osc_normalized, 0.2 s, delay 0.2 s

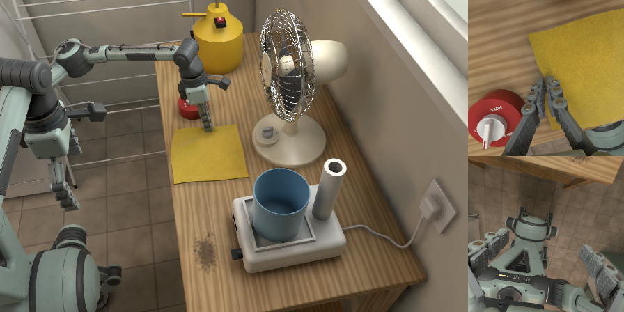R 400 -77 1064, 0 0 -100, 0 -100 0, 116. L 689 246 822, 15 -9 -98, -9 -99 7, 4. Camera 601 -577 1678, 13 62 -77, 98 -20 0

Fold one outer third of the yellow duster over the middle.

[0.000, 0.000, 0.000, 0.000, 0.000, 0.000, -1.00, -0.001, -0.007, 0.012, -0.002, -0.006, 0.000, 0.93]
